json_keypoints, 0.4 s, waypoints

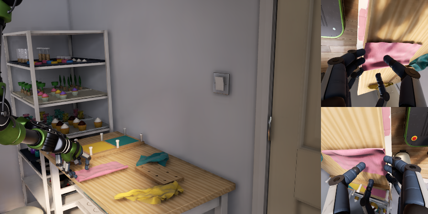R 357 -52 828, 35 24 -90, -93 14 -33, 41, tips 0 -30 145, 12 29 147, -12 29 147. L 357 23 826, 35 -24 -90, 94 14 33, 41, tips 0 30 146, 12 -29 146, -12 -29 147. Base. Camera -134 -1303 1383, 59 78 -21, 80 -60 -3
{"right": {"points": [314.7, -81.4, 936.1, 385.6, -56.5, 837.7, 328.4, -47.9, 817.7], "thumb": [0.0, -29.6, 145.5], "index": [11.5, 28.6, 146.7], "middle": [-11.5, 28.9, 146.6]}, "left": {"points": [314.8, 51.7, 934.7, 385.6, 27.1, 836.1, 328.3, 18.7, 816.1], "thumb": [0.0, 29.6, 145.5], "index": [11.5, -28.7, 146.3], "middle": [-11.5, -29.0, 147.0]}, "base": [0.0, 0.0, 0.000]}

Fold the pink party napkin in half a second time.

{"right": {"points": [315.1, -81.5, 933.9, 387.7, -56.8, 836.0, 327.1, -47.7, 814.9], "thumb": [0.0, -31.6, 145.5], "index": [11.5, 30.6, 146.7], "middle": [-11.5, 30.9, 146.6]}, "left": {"points": [316.1, 51.7, 932.6, 389.1, 27.3, 834.8, 327.5, 18.1, 813.3], "thumb": [0.0, 32.6, 145.5], "index": [11.5, -30.7, 146.3], "middle": [-11.5, -31.0, 147.0]}, "base": [-0.1, 0.0, 0.000]}
